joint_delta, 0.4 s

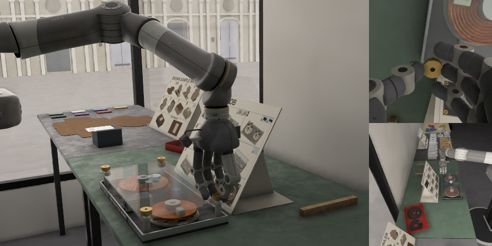R joints 0 77 -66 86 52 79 167, 544 -394 935, 0 -1 -100, -1 100 -1, 21, tips 0 -20 175, 30 12 176, 0 24 179, -30 13 176. Torso joints 895. Base. Camera -5 -1200 1292, 49 85 -19, 86 -50 -4

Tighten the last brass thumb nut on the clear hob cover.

R497498502505500498495486t500504499i500500500m500495499r500500500 B500500500
